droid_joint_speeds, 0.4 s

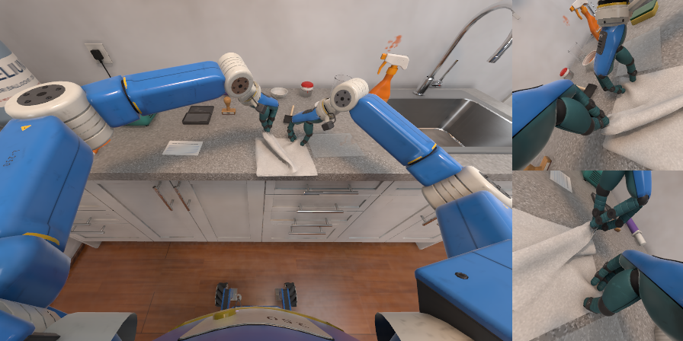R joints 52 51 -34 94 75 -72 -6, 627 -155 925, 0 0 -100, 68 74 0, 24, tips 15 28 125, 21 67 125, 4 67 125. L joints 87 42 -71 90 78 -56 27, 626 -39 980, 2 -3 -100, -73 68 -3, 0, tips 13 -45 123, 21 -44 123, 4 -51 127. Torso joints 537. Base. Head 0 49. Camera 131 -1 1324, 66 0 -75, 0 -100 0

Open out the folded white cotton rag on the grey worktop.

[0.00, 0.00, 0.00, 0.00, 0.00, 0.00, 0.00, 0.89, 0.000, 0.013, 0.000, 0.000, -0.014, 0.000, 0.000, -0.012, 0.000, 0.00, 0.00, 0.00, 0.00, 0.00, 0.00, 0.00, 1.00, 0.000, 0.000, 0.000, 0.000, 0.000, 0.000, 0.000, 0.000, 0.000, 0.000, 0.000, 0.000, 0.000, 0.00, 0.00]
